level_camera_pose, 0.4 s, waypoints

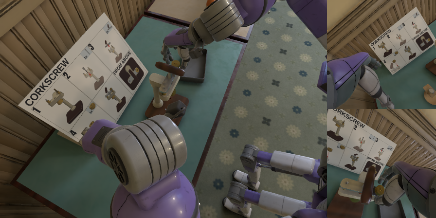R 24 462 409, 0 100 0, -75 0 66, 34, tips 15 22 124, 24 71 126, 6 72 126, -10 40 66. L -110 405 122, 0 100 0, 88 0 -48, 96, tips 15 12 123, 21 -106 124, 4 -106 125, -13 -107 122. Camera 702, -3 88 47, 100 3 0
R506616352500600500425500566034t500500500i500500500m500500500r500500500 L472601281500600500588500452096t500500500i500500500m500500500r500500500

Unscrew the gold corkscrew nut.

R506616352500600500455500589035i500501500 L473601281
